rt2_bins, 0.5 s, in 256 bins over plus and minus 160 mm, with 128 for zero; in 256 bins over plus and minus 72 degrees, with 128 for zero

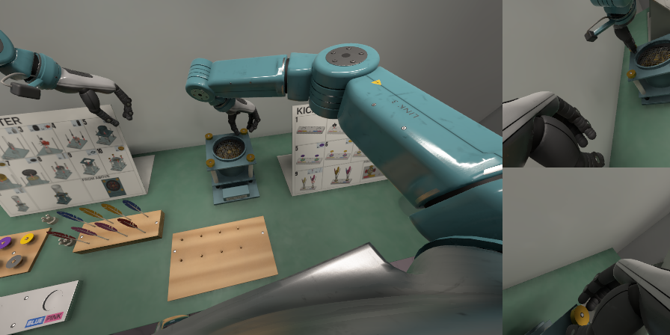R 589 -146 157, 0 0 -100, 21 -98 0, 31, tips 15 24 124, 21 70 125, 4 70 125. L 634 189 253, 0 0 -100, -59 80 0, 19, tips 15 -30 125, 21 -64 126, 4 -64 125. Base. Head -19 53. Camera 153 -24 537, 57 -20 -80, -33 -95 0

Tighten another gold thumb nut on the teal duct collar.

0 128 129 132 128 128 182 173 128 128 128 128 128 128 128 128 128 128 128 128 128 128 128 203 128 128 128 128 128 128 128 128 128 128 128 128 128 128
